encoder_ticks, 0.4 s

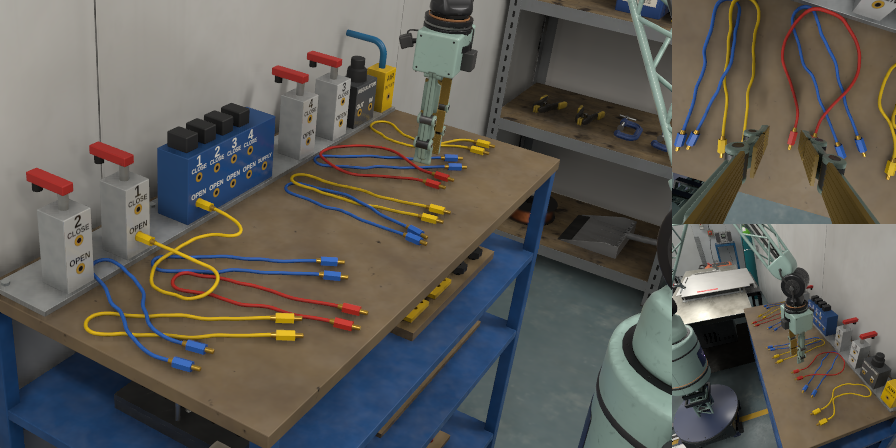R joints 34 35 108 2 37 136, 637 -397 94, 1 2 -100, 16 -99 -2, 49. Torso joints 128. Base. Camera -28 1145 823, 42 -77 -48, -85 -52 9
2431,2446,3279,2069,2471,3595,49,128,0,0,2048

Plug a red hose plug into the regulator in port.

2443,2467,3281,2048,2442,3670,49,128,0,0,2048
